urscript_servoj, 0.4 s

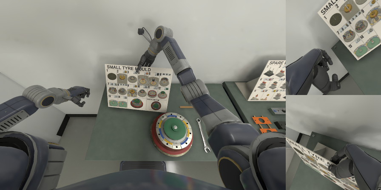R joints 0 70 -32 47 56 -97 47, 580 34 276, -57 52 -64, 77 7 -63, 0, tips 16 39 124, 21 51 125, 6 50 125, -13 48 121, -26 48 108. L joints 94 87 -106 116 67 -41 21, 413 337 194, 0 0 -100, -98 17 0, 17, tips 17 -25 106, 17 -70 107, 6 -43 75, -10 -40 66, -21 -39 60. Torso joints 705. Base. Head 0 56. Camera 105 2 705, 56 0 -83, 0 -100 0
servoj([-0.0042, 1.2133, -0.5510, 0.8195, 0.9778, -1.6883, 0.8191]) # right
rq_move(255) # right
set_thumb([0.016, 0.039, 0.124]) # right
set_index([0.021, 0.051, 0.125]) # right
set_middle([0.006, 0.050, 0.125]) # right
set_ring([-0.013, 0.048, 0.121]) # right
set_little([-0.026, 0.048, 0.108]) # right
servoj([1.6374, 1.5205, -1.8517, 2.0306, 1.1730, -0.7212, 0.3673]) # left
rq_move(210) # left
set_thumb([0.017, -0.025, 0.106]) # left
set_index([0.017, -0.070, 0.107]) # left
set_middle([0.006, -0.043, 0.075]) # left
set_ring([-0.010, -0.040, 0.066]) # left
set_little([-0.021, -0.039, 0.060]) # left
set_torso([0.705])
set_base([0.000, 0.000, 0.0000])
set_head([0.0017, 0.9722])

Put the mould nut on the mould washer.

servoj([0.1889, 1.1723, -0.5393, 0.9087, 1.0078, -1.7998, 0.7039]) # right
rq_move(254) # right
set_thumb([0.021, 0.080, 0.098]) # right
set_index([0.019, 0.028, 0.112]) # right
set_middle([0.005, 0.041, 0.119]) # right
set_ring([-0.012, 0.042, 0.118]) # right
set_little([-0.026, 0.049, 0.108]) # right
servoj([1.6390, 1.5195, -1.8538, 2.0289, 1.1742, -0.7186, 0.3637]) # left
rq_move(211) # left
set_little([-0.020, -0.039, 0.060]) # left
